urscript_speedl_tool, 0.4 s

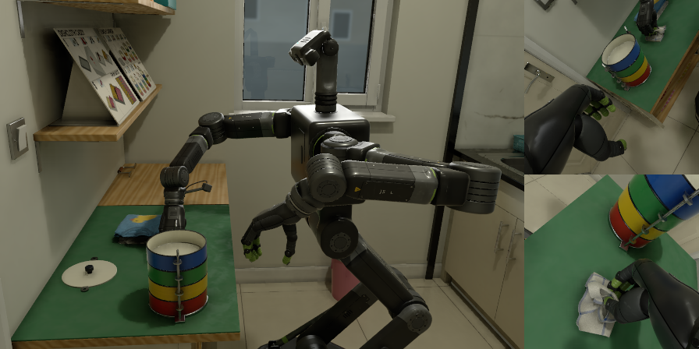R -240 662 1268, -2 98 17, 9 18 -98, 0, tips 16 44 121, 21 58 125, 4 58 124, -13 56 122, -29 59 110. L 34 455 850, -1 100 0, 92 1 -38, 50, tips 15 -15 125, 21 -79 126, 4 -80 125, -13 -79 122, -27 -82 109. Base. Camera 700, 1 31 95, 100 -3 0

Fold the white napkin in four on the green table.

speedl(in_tool([0.001, -0.019, -0.004, 0.00, 0.00, 0.00]), a=5) # right
rq_move(120) # right
set_thumb([-0.003, -0.048, 0.005]) # right
set_index([0.000, 0.036, 0.001]) # right
set_middle([0.001, 0.027, 0.000]) # right
set_ring([0.002, 0.032, -0.003]) # right
set_little([0.005, 0.030, -0.004]) # right
speedl(in_tool([0.000, 0.000, 0.000, 0.00, 0.00, 0.00]), a=5) # left
rq_move(122) # left
set_thumb([0.000, 0.000, 0.000]) # left
set_index([0.000, 0.000, 0.000]) # left
set_middle([0.000, 0.000, 0.000]) # left
set_ring([0.000, 0.000, 0.000]) # left
set_little([0.000, 0.000, 0.000]) # left
set_base([0.000, 0.000, 0.000])
